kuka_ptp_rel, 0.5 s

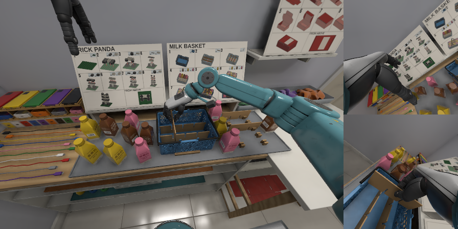R joints 83 39 -70 95 101 -63 -33, 512 -79 148, 0 11 -99, 12 99 11, 0, tips 15 39 124, 22 50 125, 5 52 125. L joints 114 24 -51 86 65 -115 50, 542 148 442, 0 0 -100, -100 0 0, 96, tips 15 12 123, 21 -106 124, 4 -106 125. Torso joints 255. Camera 170 -15 513, 71 -13 -69, -18 -98 0

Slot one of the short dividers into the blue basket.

R: PTP_REL {A1 -1.90, A2 -0.16, A3 -0.37, A4 -0.84, A5 -0.82, A6 1.20, A7 -1.60}
